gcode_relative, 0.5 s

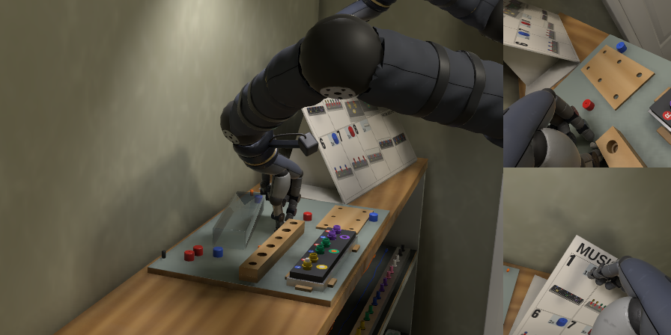R 550 46 259, 0 0 -100, 100 0 0, 96, tips 15 -12 123, 21 106 124, 4 106 125, -13 107 122, -28 104 102. L 488 273 26, 1 -6 -100, -20 98 -6, 4, tips 15 -33 124, 16 -61 125, 6 -43 74, -10 -40 66, -22 -39 59. Camera -274 1198 446, 65 -71 -27, -74 -68 3

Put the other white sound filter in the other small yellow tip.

T2 G91 G1 X0.0 Y0.0 Z0.0 A0.0 B0.0 C0.0 S0.0
T2 M100 (thumb) 0.1 -6.3 0.1
T2 M100 (index) 1.0 6.9 0.2
